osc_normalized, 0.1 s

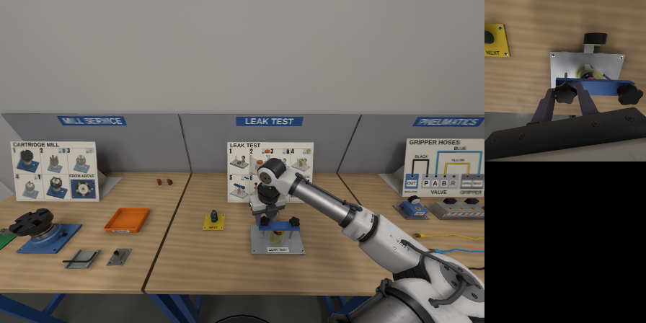R 619 -80 118, 1 2 -100, 26 -97 -1, 39. Base. Head 0 34. Camera 258 0 624, 82 0 -57, 0 -100 0

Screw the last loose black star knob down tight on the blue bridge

[0.000, -0.001, -0.006, -0.001, 0.001, -0.361, 0.45, 0.000, 0.000, 0.000, 0.000, 0.000]
